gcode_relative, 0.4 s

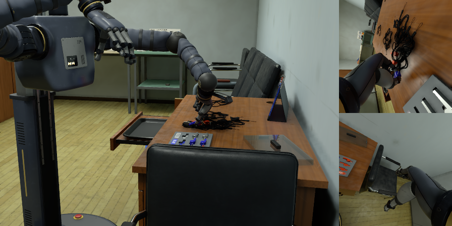R 471 -236 1116, 0 0 -100, 100 0 0, 96, tips 15 -12 123, 21 106 124, 4 106 125, -13 107 122, -28 104 102. L 500 318 804, -41 -5 -91, 7 -100 2, 5, tips 15 -32 124, 16 -60 125, 7 -44 68, -10 -40 60, -21 -41 54. Base. Camera 1122 -1148 1234, -45 86 -24, 89 46 1

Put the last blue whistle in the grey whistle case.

T2 G91 G1 X1.1 Y-9.2 Z12.3 A-0.8 B-3.9 C-3.8 S0.0
T2 M100 (middle) 0.1 -0.1 -3.3
T2 M100 (ring) 0.1 -1.0 -1.8
T2 M100 (little) -0.3 -1.0 -2.4
